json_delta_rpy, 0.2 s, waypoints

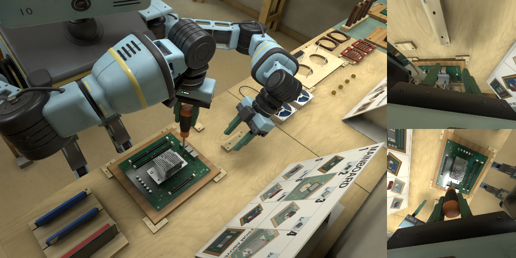R 445 79 228, -1 2 -100, -83 -55 0, 29. L 501 226 93, -19 -50 -85, 94 -35 0, 53. Base. Camera 779 -249 721, -45 49 -75, 66 74 8

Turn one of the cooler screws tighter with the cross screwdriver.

{"right": {"position": {"x": 0.0, "y": 0.0, "z": -16.0}, "rotation": {"roll": 0.1, "pitch": 0.0, "yaw": 0.0}, "grip": 0.00}, "left": {"position": {"x": -0.4, "y": 0.4, "z": -0.4}}, "base": {"forward": -0.3, "left": -0.2, "turn_left": 0.0}}
